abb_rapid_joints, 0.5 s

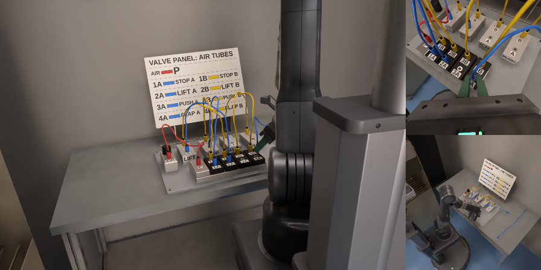R joints 19 25 113 58 40 -110, 429 -35 89, 42 43 -80, 72 -69 1, 13. Torso joints 465. Base. Camera -451 244 523, 92 -9 -38, -13 -99 -7
MoveAbsJ [18.9,25.3,112.5,57.7,40.0,-110.4], vmax, fine, tool0;
g_MoveTo 13.5;
Set_torso [465.3];
Set_base [0.0,0.0,0.0];

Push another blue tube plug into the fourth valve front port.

MoveAbsJ [19.0,25.5,112.4,57.7,40.0,-110.5], vmax, fine, tool0;
g_MoveTo 0.5;
Set_base [0.0,-0.1,0.0];
